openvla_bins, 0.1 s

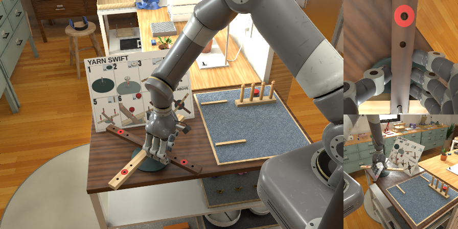R -26 133 1127, 2 81 58, -57 49 -66, 24, tips 0 -24 175, 30 23 177, 0 23 178, -30 24 178. Base. Camera 885, -4 -77 -64

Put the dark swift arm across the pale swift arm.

128 128 128 128 128 128 81 128 106 135 128 158 130 128 149 133 128 158 130 128 128 128
